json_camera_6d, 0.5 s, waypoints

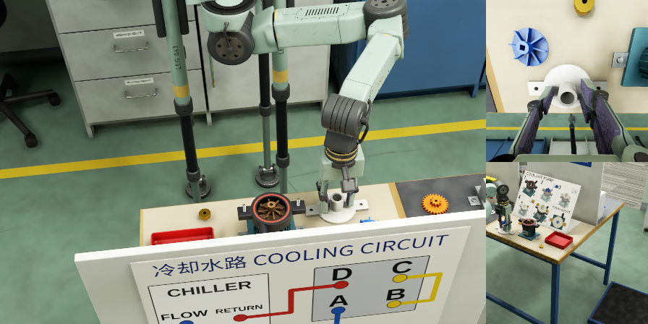R 200 80 1386, 5 68 73, -99 10 -2, 44. Camera 1115, -5 -68 -73
{"arm": {"position": [0.200, 0.080, 1.386], "rotation": [0.094, 0.729, -0.678, -0.994, 0.105, -0.025], "gripper": 0.044}}

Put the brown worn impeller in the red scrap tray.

{"arm": {"position": [0.179, 0.038, 1.332], "rotation": [0.094, 0.729, -0.678, -0.994, 0.105, -0.025], "gripper": 0.044}}
